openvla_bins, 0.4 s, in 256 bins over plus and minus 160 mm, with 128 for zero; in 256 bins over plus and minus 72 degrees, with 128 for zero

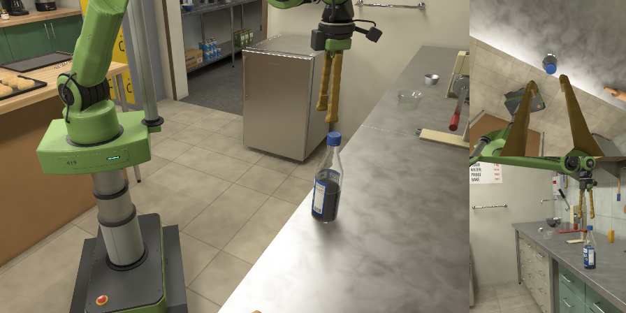R 204 -103 780, 3 86 51, 10 50 -86, 51. Camera 601, -2 -86 -50

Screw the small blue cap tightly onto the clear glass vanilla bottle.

99 113 140 128 128 128 137
